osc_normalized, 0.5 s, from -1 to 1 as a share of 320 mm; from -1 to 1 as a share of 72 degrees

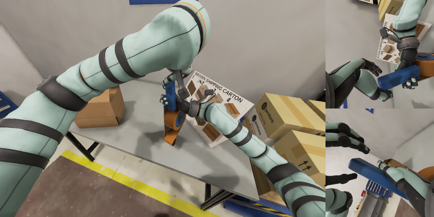R 472 11 329, -37 88 29, 86 44 -24, 0, tips 56 80 66, 18 40 71, 4 38 64. L 496 -32 396, 49 42 -76, -65 76 0, 51, tips 13 -7 104, 17 -70 105, 3 -71 105. Base. Head 0 33. Camera 157 0 566, 76 0 -66, 0 -100 0

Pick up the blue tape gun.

[0.081, -0.099, 0.093, 0.024, -0.013, -0.019, 1.00, 0.000, 0.000, 0.000, 0.000, 0.000, 0.000, 0.000, 0.000, 0.000, -0.060, 0.228, 0.063, -0.045, 0.077, -0.107, -1.00, 0.000, 0.038, -0.003, -0.001, -0.037, -0.002, 0.000, -0.038, 0.000, 0.000, 0.000, 0.000, 0.000, 0.000]
